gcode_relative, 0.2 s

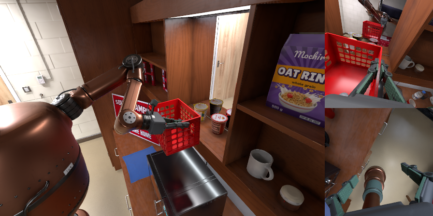R 575 -249 1165, 0 0 -100, 0 -100 0, 138. L 557 391 1480, 67 64 -36, 69 -72 0, 5. Camera 694 -161 1885, -35 80 -49, 93 36 -7

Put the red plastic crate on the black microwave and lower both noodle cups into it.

T2 G91 G1 X1.2 Y-10.4 Z-48.5 A0.0 B0.0 C-0.5 S0.0
